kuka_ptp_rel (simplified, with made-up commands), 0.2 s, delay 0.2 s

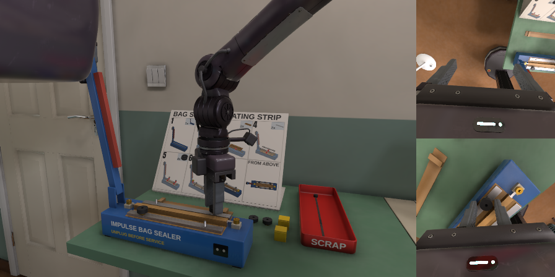R joints 92 39 -126 111 -57 -10 -156, 390 -174 88, 0 0 -100, -72 -70 0, 33. L joints 139 44 -131 97 -83 32 132, 494 289 402, 0 0 -100, 0 -100 0, 110. Torso joints 831. Base. Camera -130 -349 341, 92 33 -18, 34 -94 0

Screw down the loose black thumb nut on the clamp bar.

R: PTP_REL {A1 0.05, A2 0.22, A3 -0.08, A4 0.01, A5 0.01, A6 0.06, A7 -0.23}
R: GRIP(28.8)
